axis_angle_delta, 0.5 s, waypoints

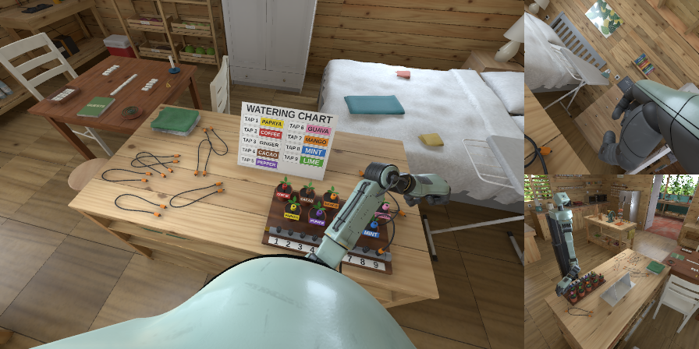R 594 -435 1004, -3 -50 -86, 33 -82 47, 14, tips 23 33 129, 23 80 130, 8 52 89, -13 48 80. Base. Camera 103 18 1628, 59 15 -79, 25 -97 0

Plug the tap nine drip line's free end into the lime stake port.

position: 3.9 -1.9 -7.3; rotation: 0.14 0.92 0.36 34.2; gripper: 1.4; thumb: 0.0 0.0 0.0; index: 0.0 0.0 0.0; middle: 0.0 0.0 0.0; ring: 0.0 0.0 0.0
